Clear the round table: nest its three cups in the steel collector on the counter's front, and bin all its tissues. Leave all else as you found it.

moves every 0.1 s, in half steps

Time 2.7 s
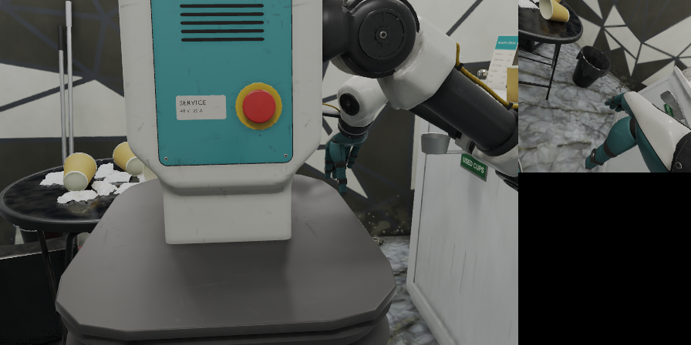C517 R542575490500600500493500600096t515488623i521606624m504606625r487607622l472604602e603546415

R498496499
hold
Ri501500500r500489501l500498501
Ri502500500m501500500r500458494l502476507
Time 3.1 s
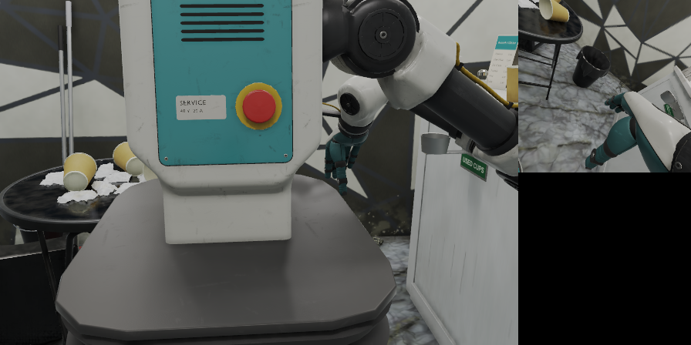C517 R542575490500600500493500600096t515488623i522605624m504606625r487599622l472602603e604545415

Ri502500500m502500500r502437467l506446496
Rm502500500r503450448l507440468
R496498498l505462455
Rl501489465
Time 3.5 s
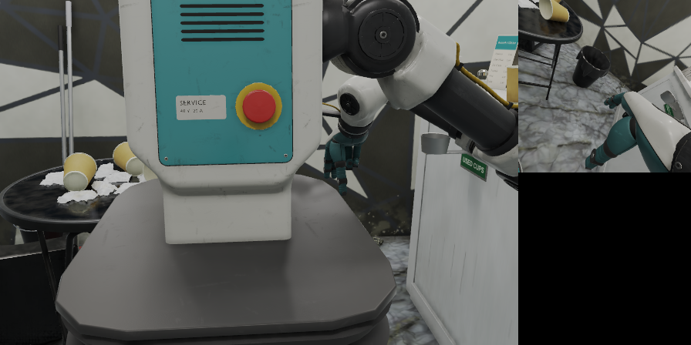C517 R542575490500600500493500600096t515488623i523606624m506606625r490539572l479537570e603546415

Rl500500486
Rr500501495l500501494
R498490499
R498474499e502478496
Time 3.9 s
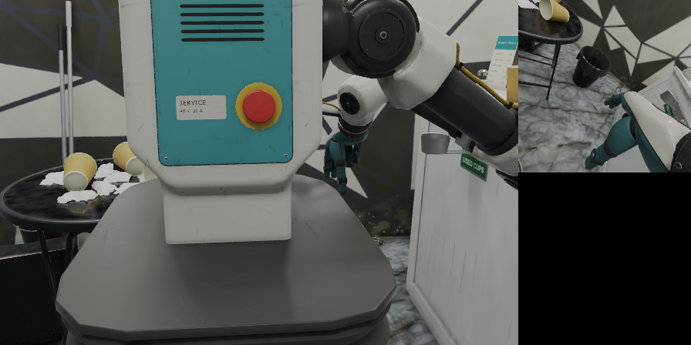C517 R542575490500600500493500600096t515488623i523606624m506606625r490540567l478538560e604545416

R498456499503500499500e497466492
R496446498e493460492
R497450496500500500500e492466494
R498460499e491470491
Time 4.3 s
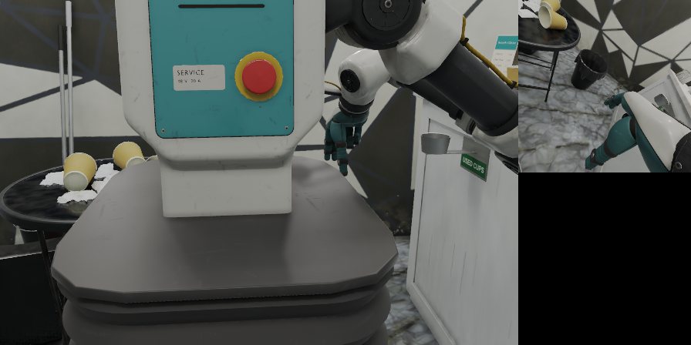C517 R542564489500600501493499600096t515488623i523606624m506606625r490540566l479539560e602539415

R497476501e489476486
R498492499498500499500
hold
hold
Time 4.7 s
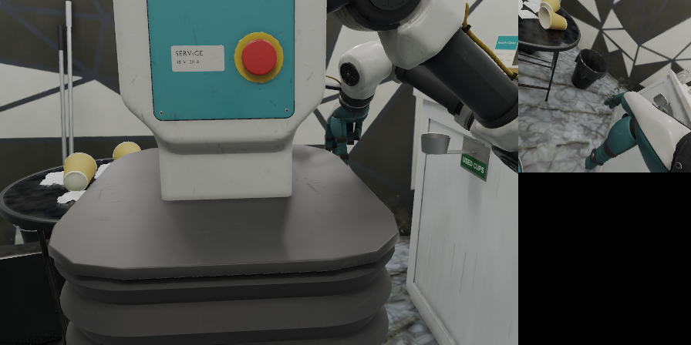C517 R542563489500600500493500600096t515488623i523606624m506606625r490540566l479539560e600537413

hold
hold
B501500501
B503500507
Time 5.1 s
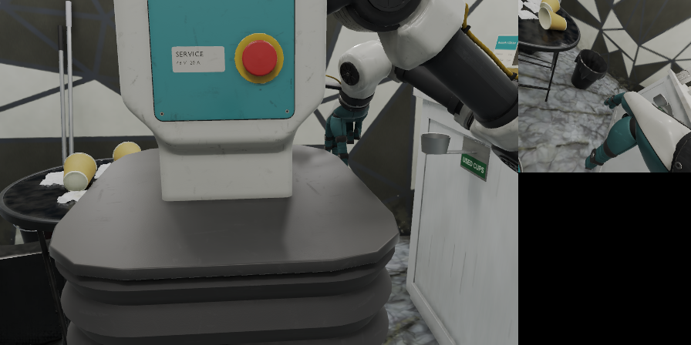C517 R542562490500600500492500600096t515488623i523606624m506606625r490540566l479539560e600537414

B507500517
B511501527
B515501537
B519502546
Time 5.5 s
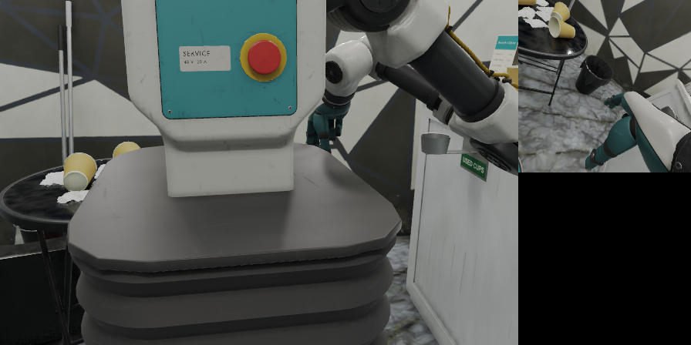C517 R531562499500600500483500599096t515488623i523606624m506606625r490540566l479539560e597537426

B523502554
B525502561
B527503567
B530503572
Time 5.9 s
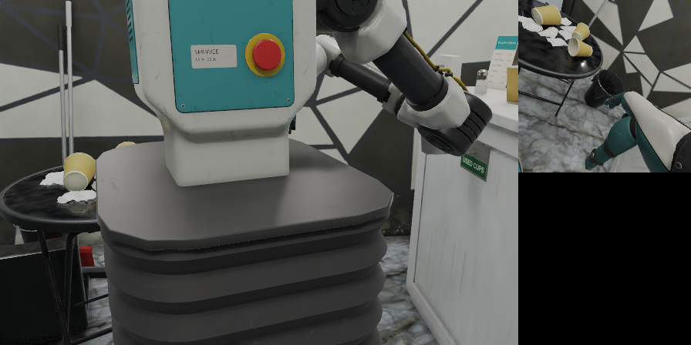C517 R507562516500600500465500594096t515488623i523606624m506606625r490540566l479539560e586537456

B531503575
B532504578
B533504580
B533503579
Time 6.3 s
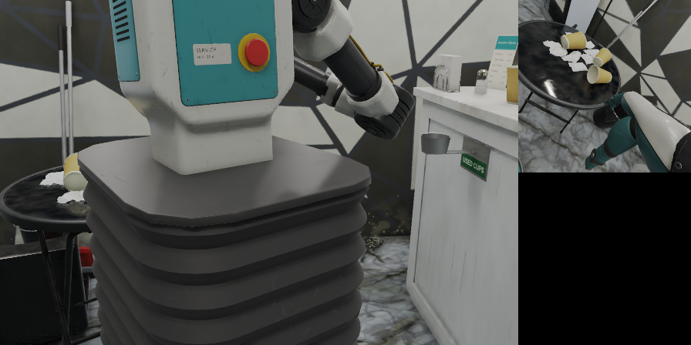C517 R473562531500600500443500582096t515488623i523606624m506606625r490540566l479539560e564537490

B532503577
B531504576
B530503573
B527503565
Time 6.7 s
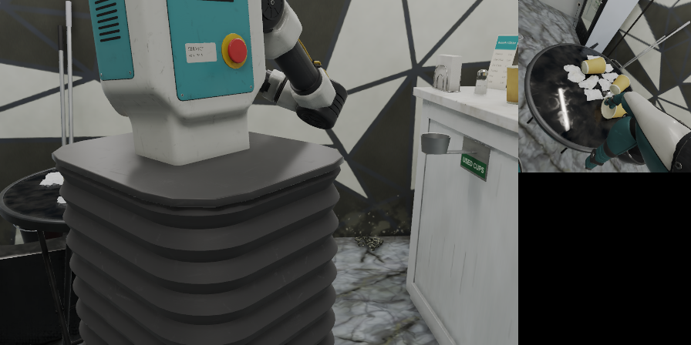C517 R439562536500600500426500568096t515488623i523606624m506606625r490540566l479539560e536537518

B525502560
B522502553
B518502544
B514501534
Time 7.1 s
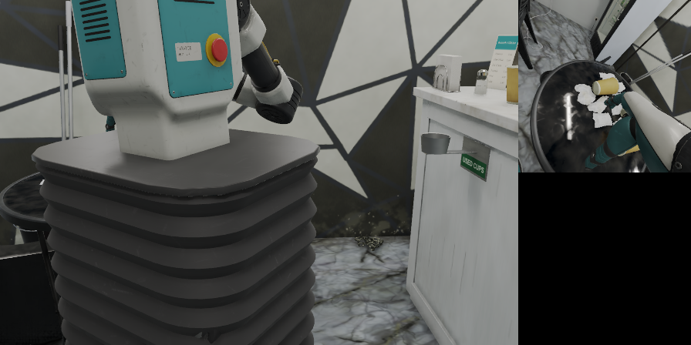C517 R415562536500600500417500556096t515488623i523606624m506606625r490540566l479539560e513537533

B510500525
B506500516
hold
hold
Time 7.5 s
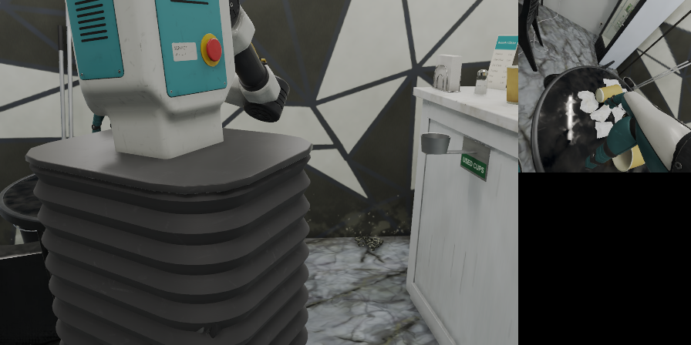C517 R410562535500600500415500552096t515488623i523606624m506606625r490540566l479539560e506537537

B500500500
hold
R495498496497500501500
R494498490495500502500
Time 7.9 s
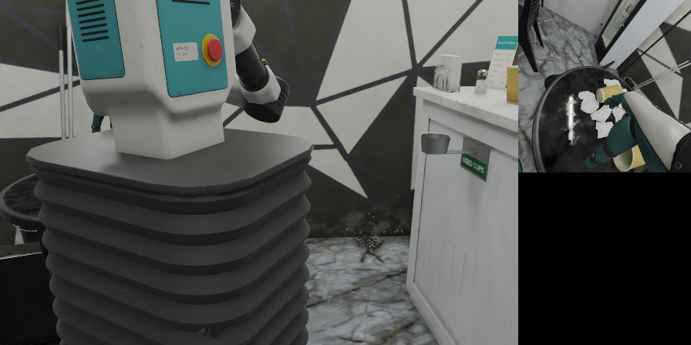C517 R410562534500600499415500552096t515488623i523606624m506606625r490540566l479539560e505537537

R494498484491500505500
R493498479487500505500
R488498474483500507500
R485496471480500510500
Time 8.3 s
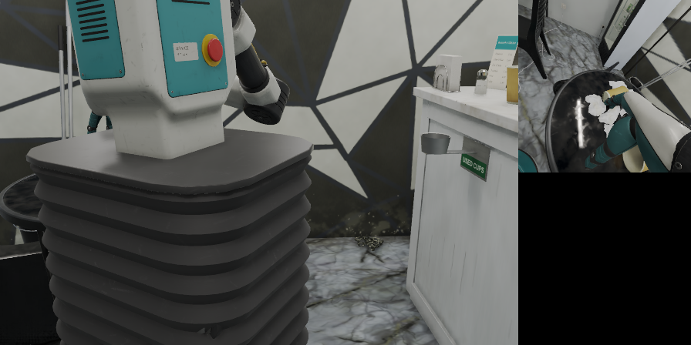C517 R407562529495599488415502552096t515488623i523606624m506606625r490540566l479539560e505538536

R483492465475500510500
R483490463470500512500
R480486459464502514500
R479482456462504515500
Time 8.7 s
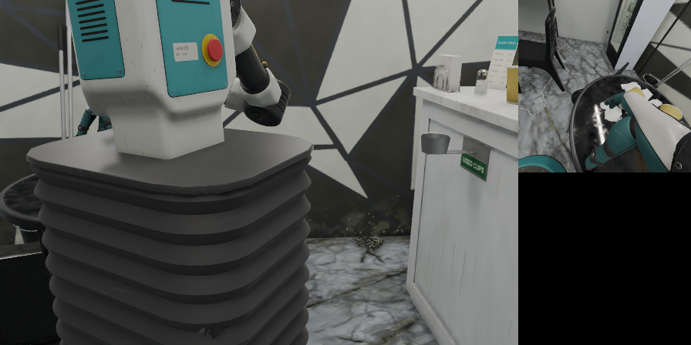C517 R403560521486593466415507552096t515488623i523606624m506606625r490540566l479539560e506539535

R477476456456506517500
R476470457454508518500
R474462461449510518500
R474454467445512518500
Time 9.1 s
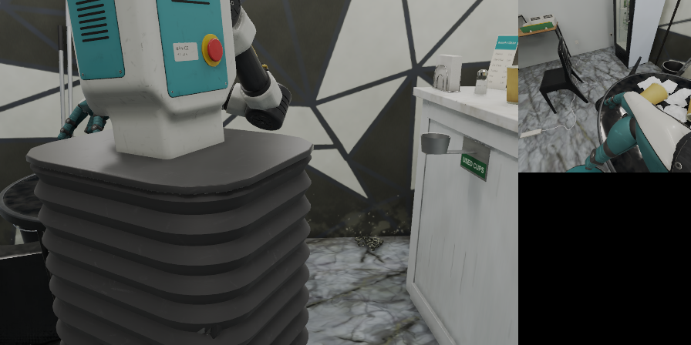C517 R398553511472573437417515554096t515488623i523606624m506606625r490540566l479539560e506541533

R474446476442514519500
R473442487438518519500
R473438500433522519500
R473434514429524519500
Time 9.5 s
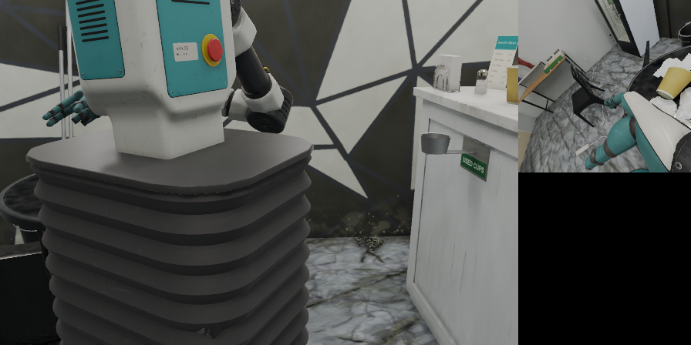C517 R391539509454532417422530555096t515488623i523606624m506606625r490540566l479539560e507542531

R475434533427528518500
R477436551423530516500
R482444569421532515500
R487454587420536514500
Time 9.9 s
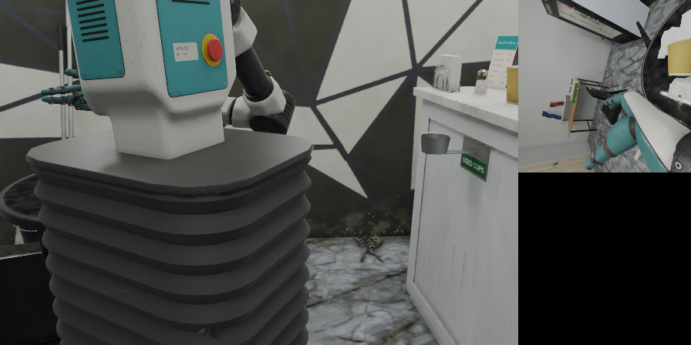C517 R387524523435479426429551548096t515488623i523606624m506606625r490540566l479539560e509544528

R492466605418540514500
R497476616412542517500
R503484608406542524500
R509490591406540530500
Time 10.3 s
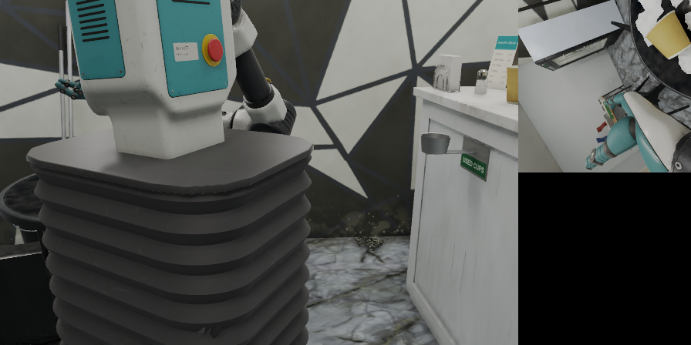C517 R386518549427436477432568528096t515488623i523606624m506606625r490540566l479539560e509549522

R512502586406540534500
R512520604406544533500
R506536634407548526500
R500548647412546522500
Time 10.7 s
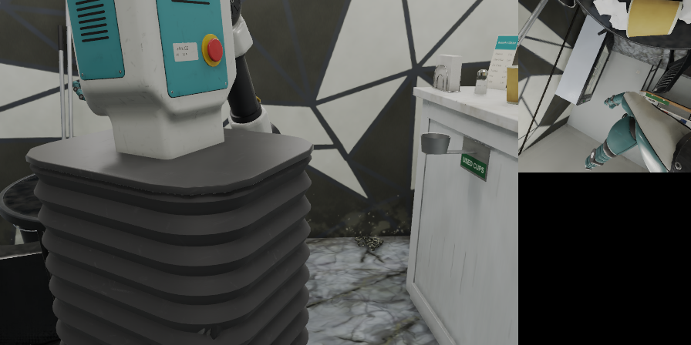C517 R389524577446430547423564506096t515488623i523606624m506606625r490540566l479539560e499560509

R496562638413544520500
R492576614416538517500
R486586589415534515500
R478590560416530513500
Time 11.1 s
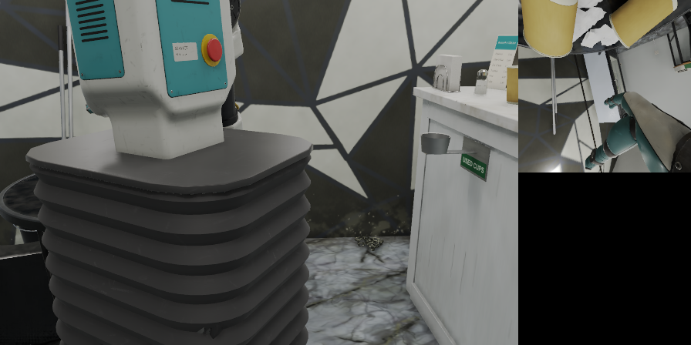C517 R388544602471470591416553491096t515488623i523606624m506606625r490540566l479539560e481563510

R467592535416526513500
R457590510417520511500
R449584486419514507500
R441576465422510505500
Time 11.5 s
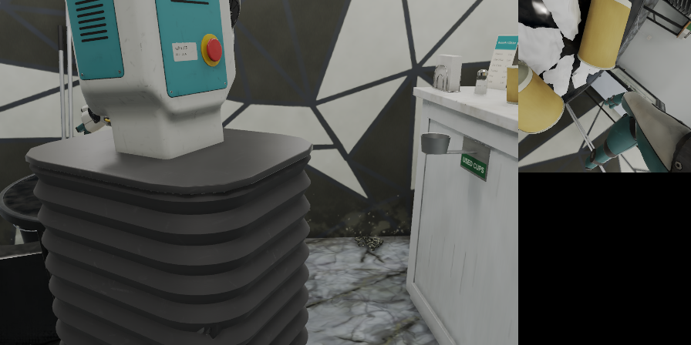C517 R379566603485527595410536475096t515488623i523606624m506606625r490540566l479539560e464561511

R439562448426506502500
R439548437428504501500
R442538436429504499500
R456528452430506497500
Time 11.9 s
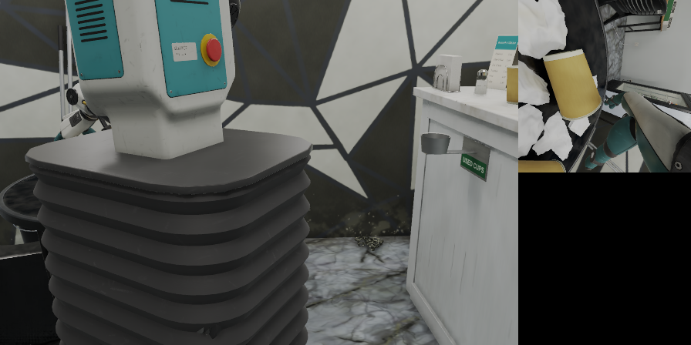C517 R366579590488572569409520464096t515488623i523606624m506606625r490540566l479539560e449556513

R476514475435510497500
R496502494442512496500
R505494498447514494500
R506486496453514495500
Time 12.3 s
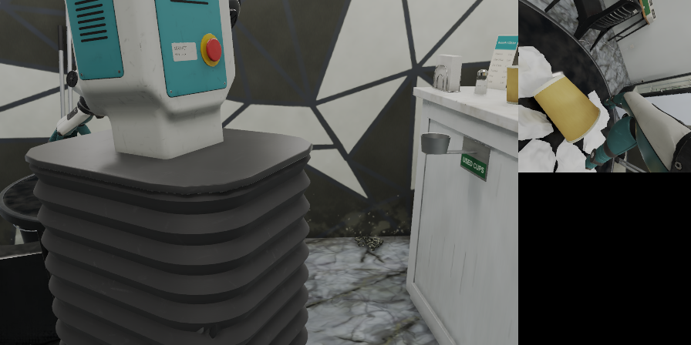C517 R365581587496594534406508467096t515488623i523606624m506606625r490540566l479539560e442546522

R507480495458514495500
R507476495460512496500
R507474495464510496500
R508474493469510496500
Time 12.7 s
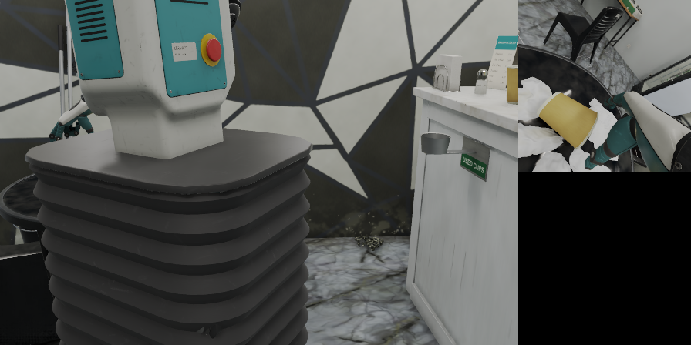C517 R367577585501600507404503473096t515488623i523606624m506606625r490540566l479539560e439538530

R508476493472508498500
R507476495477506498500
R505478494481506498500
R505482494486504498500
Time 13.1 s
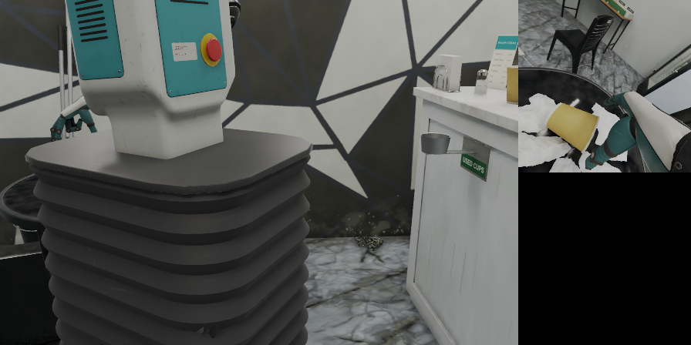C517 R368573583503599490403501478096t515488623i523606624m506606625r490540566l479539560e438532534

R504486495491502500500
R504490497496502500500
R502494496
hold
hold
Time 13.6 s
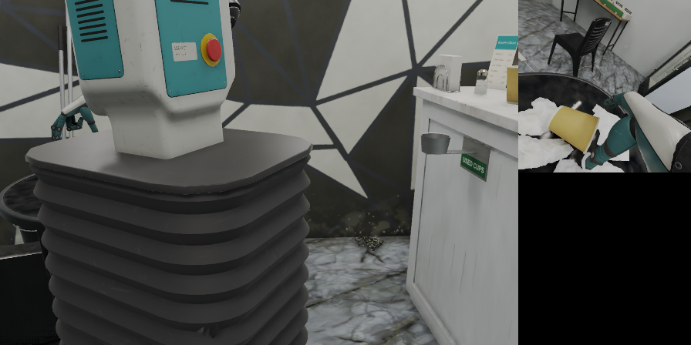C517 R368572583503599487402500479096t515488623i523606624m506606625r490540566l479539560e438531535

hold
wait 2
R501494494
hold
R503494495
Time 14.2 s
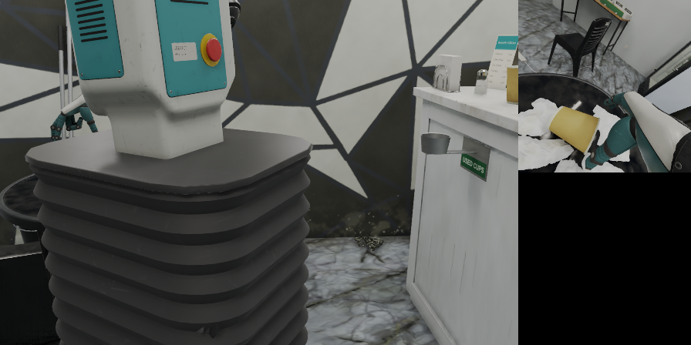C517 R368572583503599487402500479096t515488623i523606624m506606625r490540566l479539560e438532535

hold
hold
R501498498
R500506496
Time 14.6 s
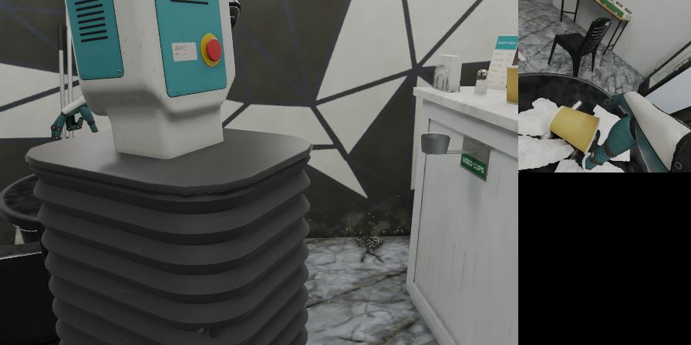C517 R368572583503599487402500479096t515488623i523606624m506606625r490540566l479539560e439532535

R500516496
R501536494
R499550493500498500500
R499556493
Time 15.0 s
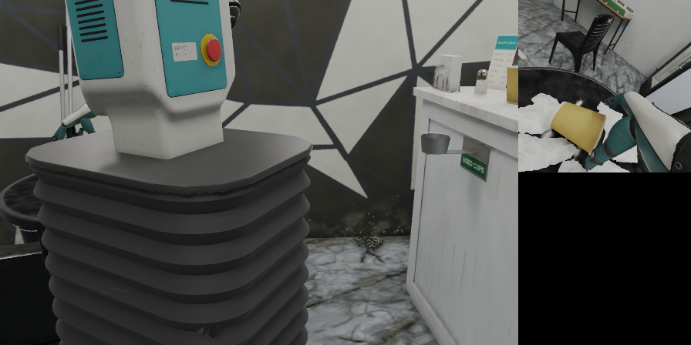C517 R368581582503599486403500478096t515488623i523606624m506606625r490540566l479539560e438533534

R499554493
R501546494
R503536495t500505501i500492501m500494500
R503522495t500512501i500485501m500488500
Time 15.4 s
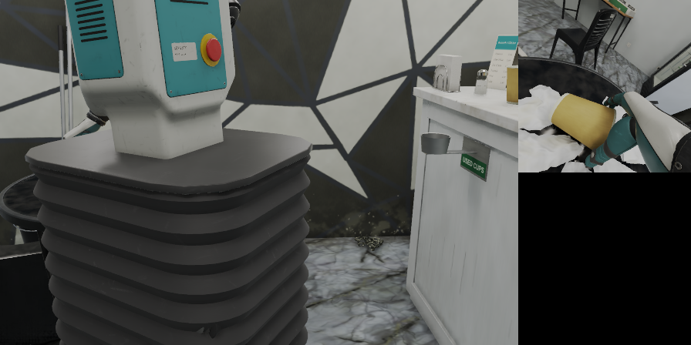C517 R368591582503599486403500478095t515491624i523600625m506603625r490540566l479539560e436532533

R503512495t500513501i500486501m500488500
R501504494t500513500i501491500m500488500
Rt500503501i500499500m500501500
R502498496t500506502i500498501m500499500r500500497l501501498
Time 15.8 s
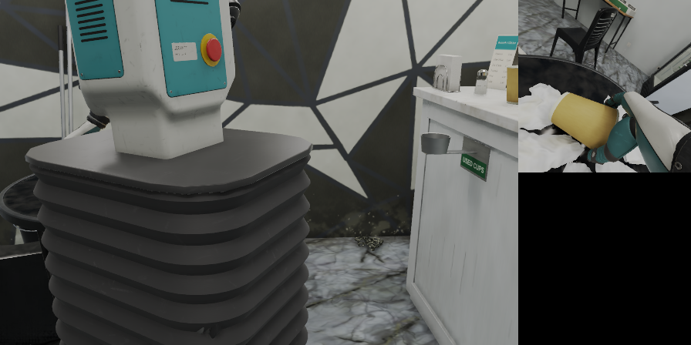C517 R368592581503599487402500478082t515497624i524593625m506596625r490540566l479539560e436532533

hold
Rt500508501i500494501m500496500r500500497l501500497
Rt500507500m500495500r500500497l500500497
R502494496r500500497
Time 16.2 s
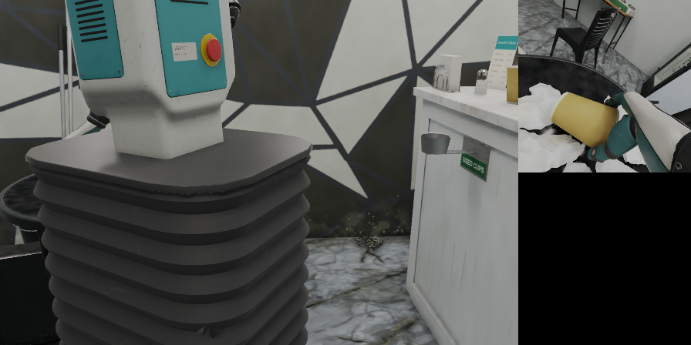C517 R368593581503599487402500478079t515499625i524593626m506595625r490540562l479539556e436532533

R502480496r500500497l500500498
R503462499m500497500r500501498l500501498
R505436504503502499500
R509418513505504498500
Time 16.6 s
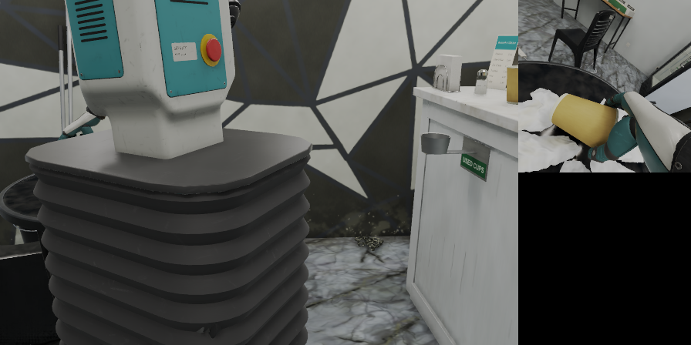C517 R369583582503599488402501479078t515500624i524592626m506594625r490541560l479540554e438534533

R520410527513508495500i499497500r499501499l500501499
R532416540519514489500
R542424547522518486500
R551436551523520484500
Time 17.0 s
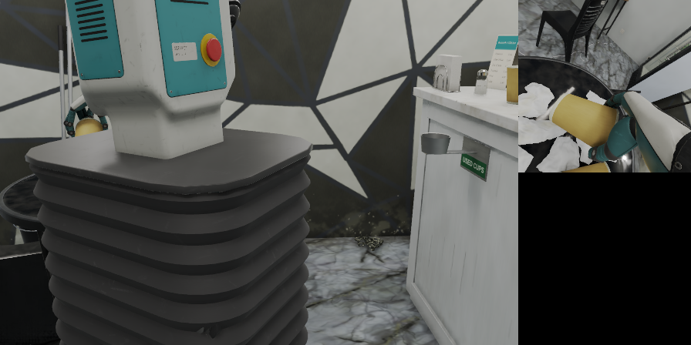C517 R376567592511599501401511490077t515500625i523591626m506594625r490542559l478541553e441534535

R561448552523522484500t501506501i500496500m500497500r500501499
R566458547523524484500
R569464547526524484500
R571470546526524484500
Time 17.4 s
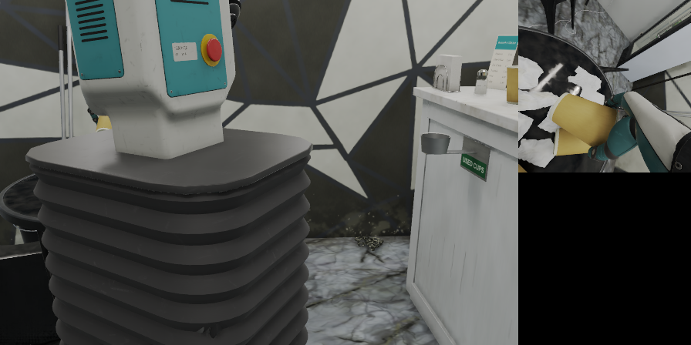C517 R391559604523596516403522511076t516501625i523591626m506593625r490542558l478541553e447535538

R571472546525522485500
R569474545525522485500
R571478546527524486500
R569486545527524486500
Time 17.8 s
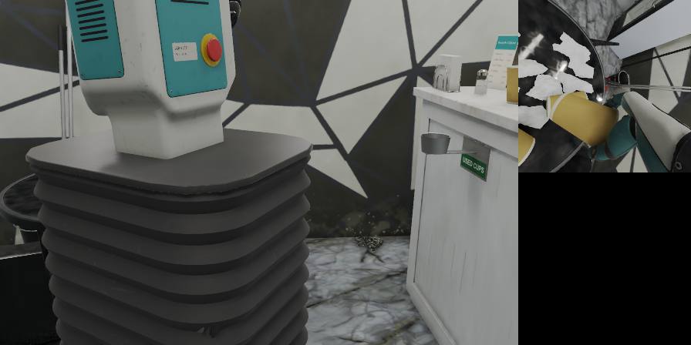C517 R405554614535590527408527529075t516501625i523591626m506593625r490542558l478541553e454536539

R570490543527522486500
R572490544529522485500
R572492544529520485500
R571490546528520487500
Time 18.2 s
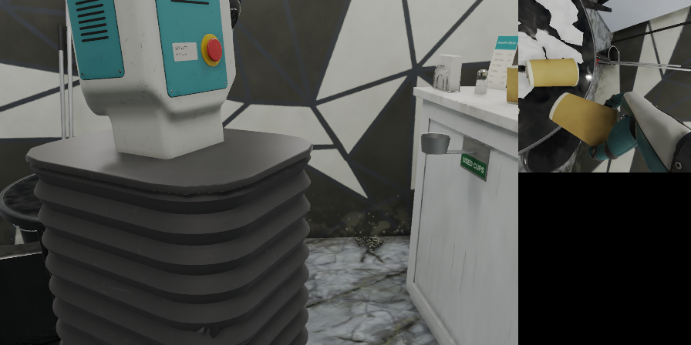C517 R422553625550578538419527551075t516501625i523590626m506593625r490542558l478541553e462539540

R573488546528520487500t499505500
R572488544531520486500
R572486544531518486500
R572486544531516486500
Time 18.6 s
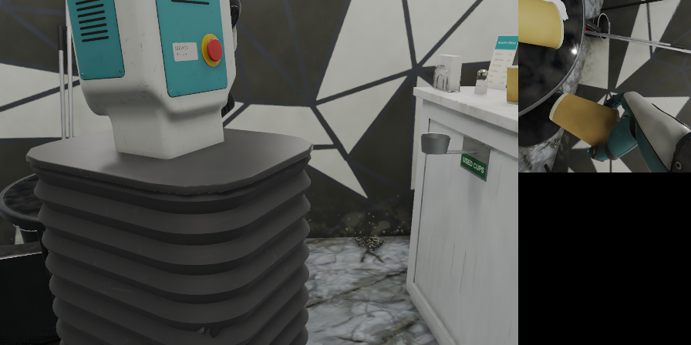C517 R438550636563563546430521568075t515502625i523590626m506593625r490542558l478541553e470540541

R575484543531516486500
R576486541531516486500
R577484542533514487500
R580486541534512485500t501505500i500496500m500497500
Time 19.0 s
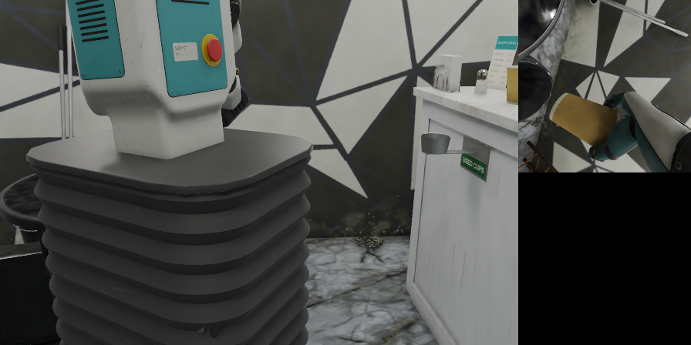C517 R455547646574545551439510579074t515502625i523590626m506593625r490542558l478541553e479539541

R579486538532510484500
R576486535528508484500
R557488525521506488500
R538492514515502492500
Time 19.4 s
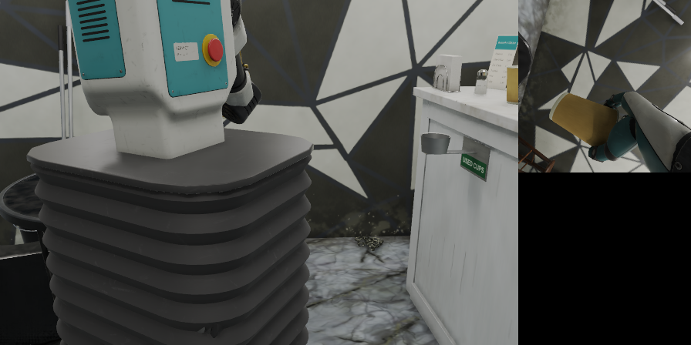C517 R469545653580528553445501583074t516502624i524590625m506592625r490542558l478541553e487538542

R518492504
R507494499503500499500t500507500i500495500m500497500
hold
hold
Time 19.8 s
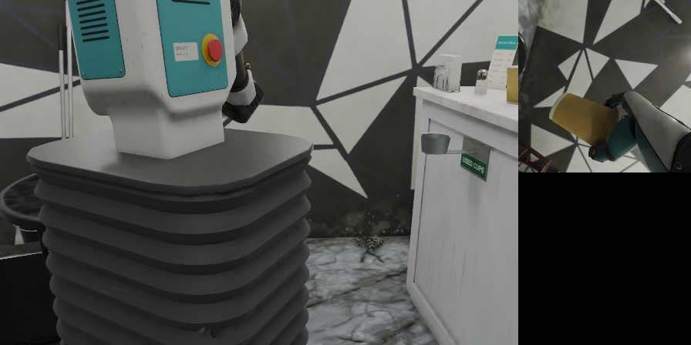C517 R471544654580526554445500583073t515502624i524589625m506592625r490542558l478541553e489537542

hold
B496498494
B490494483
B483489471
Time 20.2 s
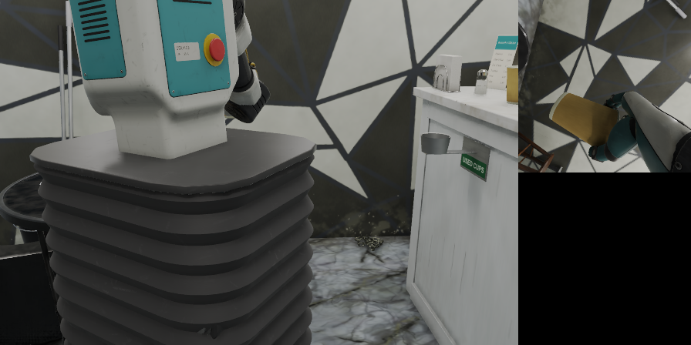C517 R477544654582526552447500584073t515502624i524589625m506591625r490542558l478541553e493537541

B476485460
B470482451
B466480444
B462478437
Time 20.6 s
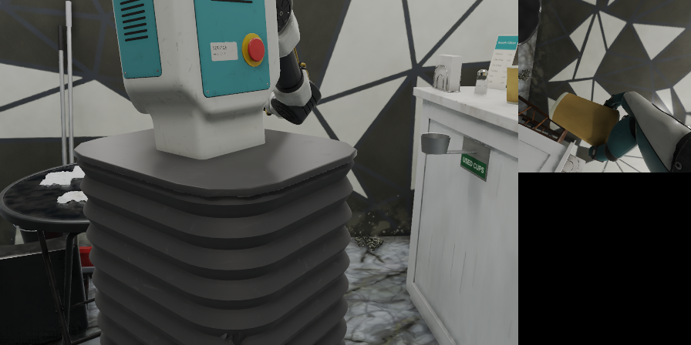C517 R531544647589526537461500592072t515503624i524589625m506591625r490542558l478541553e523537535

B460477434
B459477433
B460478434
B462478436
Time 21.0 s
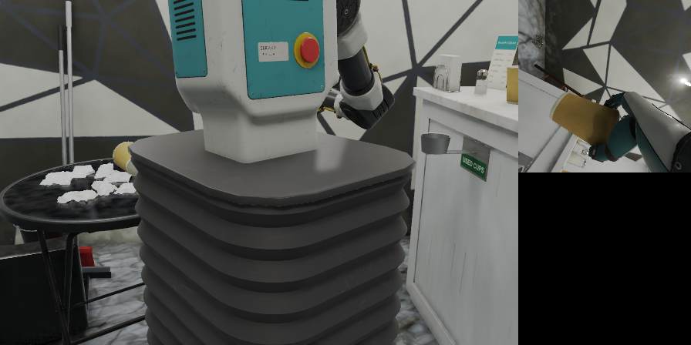C517 R593544627595526519481500598072t515503624i524589625m506591625r490542558l478541553e562537519

B466480443
B471483451
B476486460
B483489471
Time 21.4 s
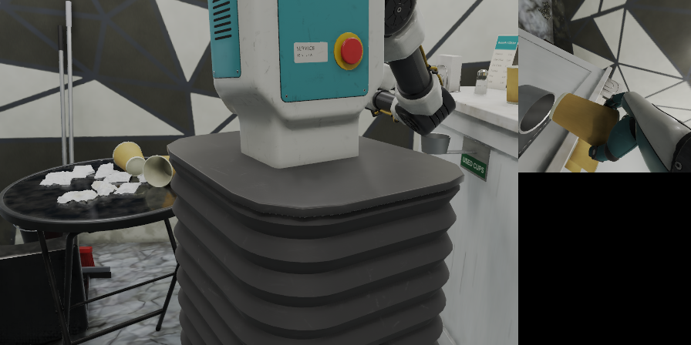C517 R632544606596526505494500600072t515503624i524589625m506591625r490542558l478541553e589537502

B490493482
hold
hold
hold
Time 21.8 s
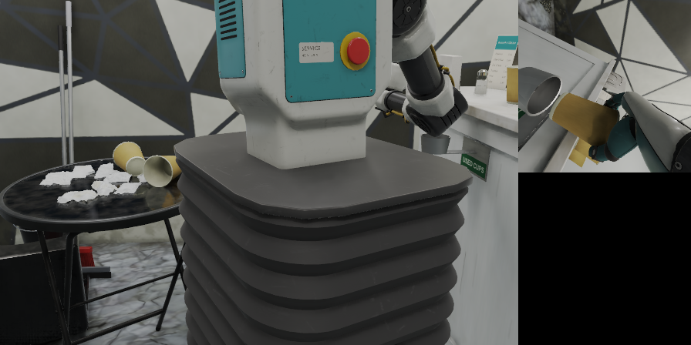C517 R637544603596526503496500600072t515503624i524589625m506591625r490542558l478541553e594537498

hold
hold
hold
hold
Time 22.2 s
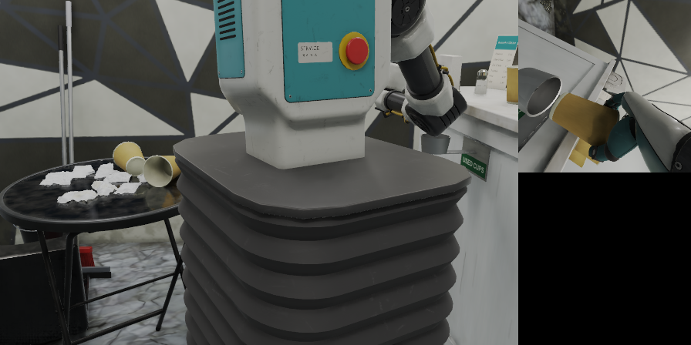C517 R638544603596526503497500600072t515503624i524589625m506591625r490542558l478541553e594537498

hold
R496502498
R495510497
R493526497
